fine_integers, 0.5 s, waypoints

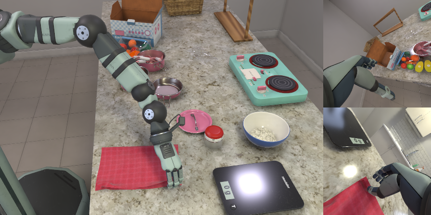R 129 -817 34, -5 -7 -100, -51 -85 9, 24, tips 13 21 104, 18 57 105, 3 58 105, -11 58 102. L 473 -76 445, 0 0 -100, -100 0 0, 81, tips 13 10 103, 18 -89 104, 3 -89 105, -11 -90 102. Camera -316 -1137 741, 61 49 -63, 61 -79 -3
12872,-81686,3413,29499,-8196,-526,2446,1264,2052,10409,1795,5721,10499,313,5795,10550,-1065,5805,10170,47349,-7575,44504,-22207,22202,40,8060,1260,1028,10332,1776,-8899,10427,337,-8948,10526,-1057,-9014,10208

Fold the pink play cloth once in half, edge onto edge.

9551,-74520,7361,30388,-7197,-191,2454,1243,2021,10454,1797,5712,10501,305,5849,10549,-1062,5811,10167,47296,-7511,44529,-22207,22206,10,8060,1260,1028,10332,1776,-8899,10427,337,-8948,10526,-1057,-9014,10208
